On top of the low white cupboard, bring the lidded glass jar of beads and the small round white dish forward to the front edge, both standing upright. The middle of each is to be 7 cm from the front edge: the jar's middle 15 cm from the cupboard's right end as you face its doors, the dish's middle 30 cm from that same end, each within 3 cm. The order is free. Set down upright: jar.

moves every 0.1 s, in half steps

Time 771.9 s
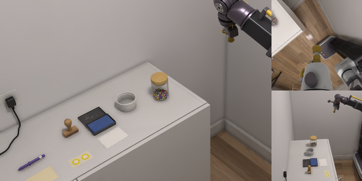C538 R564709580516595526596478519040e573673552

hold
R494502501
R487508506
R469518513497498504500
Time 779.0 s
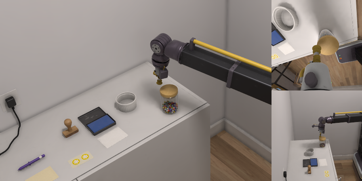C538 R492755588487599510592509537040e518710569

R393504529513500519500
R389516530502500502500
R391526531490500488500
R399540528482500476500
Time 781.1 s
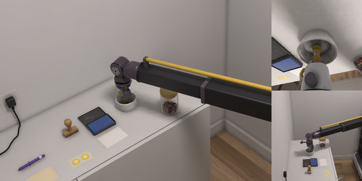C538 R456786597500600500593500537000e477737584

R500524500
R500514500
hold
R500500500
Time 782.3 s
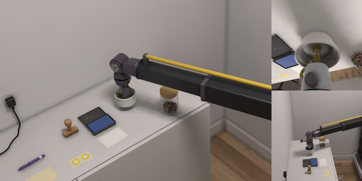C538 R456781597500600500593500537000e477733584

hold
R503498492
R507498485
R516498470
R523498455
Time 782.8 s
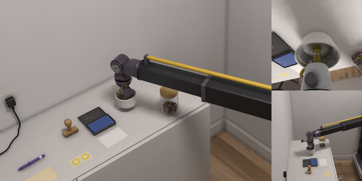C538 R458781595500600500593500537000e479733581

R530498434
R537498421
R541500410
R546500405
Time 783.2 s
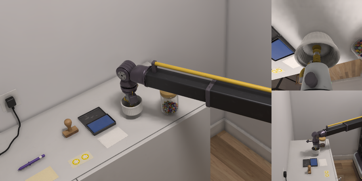C538 R464781581500600500593500537000e486733568

R543500408
R537504419
R526518448
R513532472
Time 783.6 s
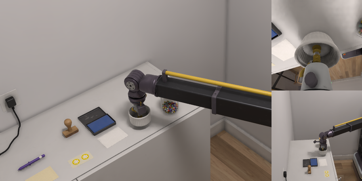C538 R472783565500600500593500537000e494734553

R503534492
R500524498
R500514500
R500508500500500500530
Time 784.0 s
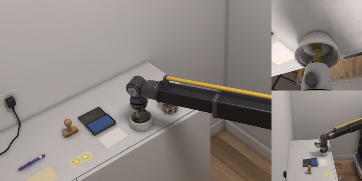C538 R472788564500600500593500537000e494739552

hold
hold
hold
hold
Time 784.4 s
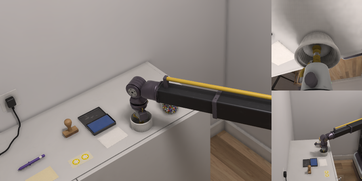C538 R472789564500600500593500537040e494739552

hold
R500490500
R500478500
R500456500
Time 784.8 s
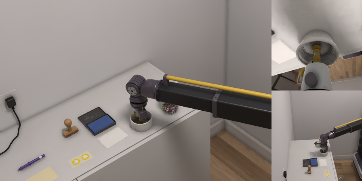C538 R472786564500600500593500537040e494738552

R500436500
R502414498
R507404497502500502500
R518404489506500511500
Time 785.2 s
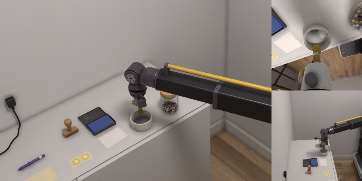C538 R473770564499600501593501537040e495725552

R534410482510500520500
R548424472515500527500
R554440469518500532500
R559452468518500534500
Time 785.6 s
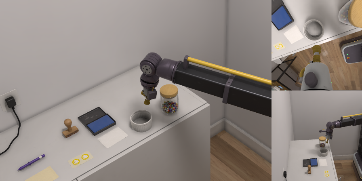C538 R482756558480597511591514538040e510712543

R558456470518500534500
R556456470518500534500
R554458469518500532500
R550462473517500530500
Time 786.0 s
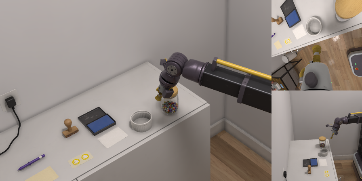C538 R493747553460589522587529540040e532709531

R541470477514500525500
R529478485509500518500
R518484489506500511500
hold
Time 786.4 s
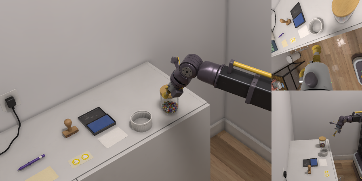C538 R498743550450582527583536542040e544708525

R502498498
hold
hold
hold
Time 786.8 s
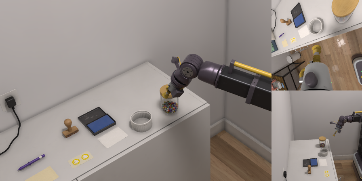C538 R498743550450582528583536542040e544708525

hold
hold
hold
hold
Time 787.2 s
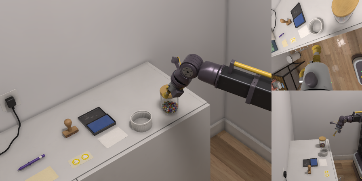C538 R498743550450582528583536542040e544708525

done
